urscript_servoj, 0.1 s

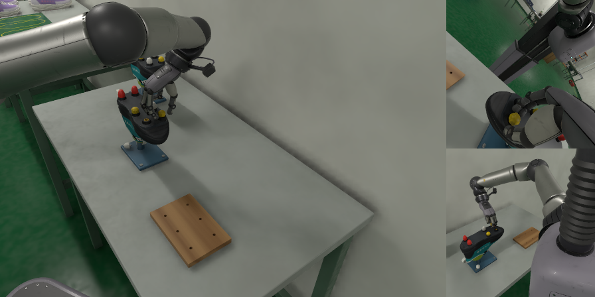R joints 128 61 33 82 139 96 47, 404 -328 184, 0 0 -100, -75 66 0, 25, tips 12 21 104, 20 57 105, 5 59 105, -9 34 53. Torso joints 777. Base. Camera -194 -743 619, 73 31 -61, 40 -92 2
servoj([2.2427, 1.0647, 0.5716, 1.4330, 2.4291, 1.6797, 0.8147])
rq_move(177)
set_thumb([0.012, 0.021, 0.104])
set_index([0.020, 0.057, 0.105])
set_middle([0.005, 0.059, 0.105])
set_ring([-0.009, 0.034, 0.053])
set_torso([0.777])
set_base([0.000, 0.000, 0.0000])

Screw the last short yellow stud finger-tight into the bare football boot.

servoj([2.2013, 0.9455, 0.6058, 1.4838, 2.2226, 1.8025, 0.3646])
rq_move(176)
set_index([0.021, 0.057, 0.105])
set_ring([-0.009, 0.034, 0.055])
set_base([0.000, 0.000, 0.0004])
